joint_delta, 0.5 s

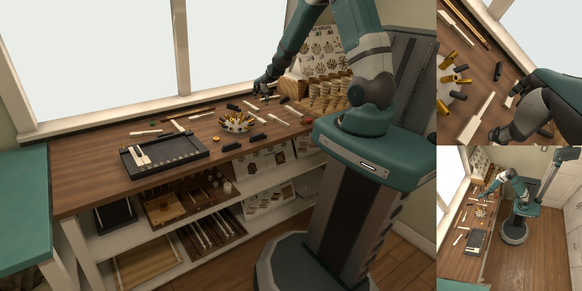R joints 98 29 121 -7 -9, 1 -517 112, -9 0 -100, -1 -100 0, 46, tips 15 5 124, 15 88 125, 6 44 74. Torso joints 648. Base. Camera 742 363 574, -42 -73 -54, -87 50 0

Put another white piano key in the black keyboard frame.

R518654283546335499t500500500i500500500m500500499 B500500500
